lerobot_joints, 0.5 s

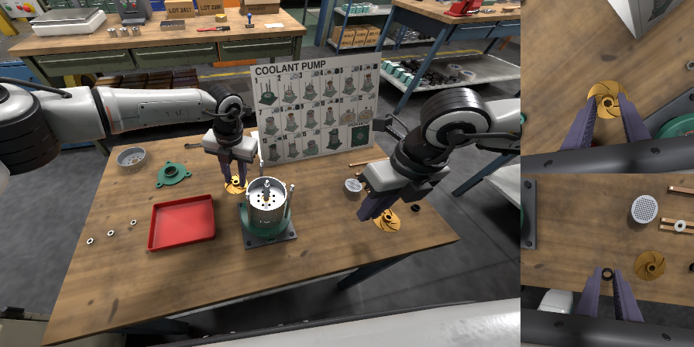R joints 110 71 -115 131 -90 81 -126, 335 -284 86, 0 0 -100, 9 -100 0, 19. L joints 91 7 -108 69 -83 74 -144, 520 20 21, 0 1 -100, -42 -91 -1, 36. Torso joints 335. Base. Head -7 50. Camera 146 -9 499, 63 -8 -77, -12 -99 0
{"right_j1.pos": 109.9, "right_j2.pos": 70.8, "right_j3.pos": -115.3, "right_j4.pos": 131.4, "right_j5.pos": -89.5, "right_j6.pos": 80.9, "right_j7.pos": -126.3, "right_grip.pos": 15, "left_j1.pos": 91.2, "left_j2.pos": 7.1, "left_j3.pos": -107.8, "left_j4.pos": 68.9, "left_j5.pos": -82.7, "left_j6.pos": 74.2, "left_j7.pos": -143.9, "left_grip.pos": 28, "t1.pos": 334.9, "forward.pos": 0.0, "left.pos": 0.0, "turn_left.pos": 0.0, "pan.pos": -7.0, "tilt.pos": 50.4}

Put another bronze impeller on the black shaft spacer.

{"right_j1.pos": 117.3, "right_j2.pos": 62.7, "right_j3.pos": -108.3, "right_j4.pos": 128.6, "right_j5.pos": -76.5, "right_j6.pos": 87.5, "right_j7.pos": -121.7, "right_grip.pos": 14, "left_j1.pos": 91.1, "left_j2.pos": 7.0, "left_j3.pos": -107.9, "left_j4.pos": 68.9, "left_j5.pos": -82.8, "left_j6.pos": 74.0, "left_j7.pos": -143.9, "left_grip.pos": 28, "t1.pos": 336.8, "forward.pos": 0.0, "left.pos": 0.0, "turn_left.pos": 0.0, "pan.pos": -7.0, "tilt.pos": 50.4}
